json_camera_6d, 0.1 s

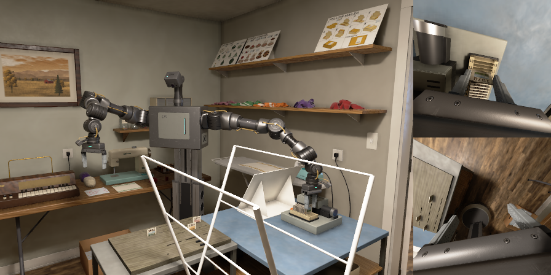R -588 148 1539, 0 99 14, -95 -4 30, 110. L 558 369 1582, -5 99 9, -83 0 -56, 49. Base. Camera 1502, 0 -99 -14
{"right": {"position": [-0.588, 0.148, 1.539], "rotation": [-0.302, 0.131, -0.944, -0.953, -0.041, 0.300], "gripper": 0.110}, "left": {"position": [0.558, 0.369, 1.582], "rotation": [0.553, 0.103, -0.827, -0.831, 0.003, -0.556], "gripper": 0.049}, "base": [0.000, 0.000, 0.000]}

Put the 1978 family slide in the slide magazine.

{"right": {"position": [-0.588, 0.148, 1.539], "rotation": [-0.302, 0.131, -0.944, -0.953, -0.041, 0.299], "gripper": 0.110}, "left": {"position": [0.557, 0.372, 1.581], "rotation": [0.553, 0.101, -0.827, -0.833, 0.027, -0.553], "gripper": 0.045}, "base": [0.000, 0.000, 0.000]}
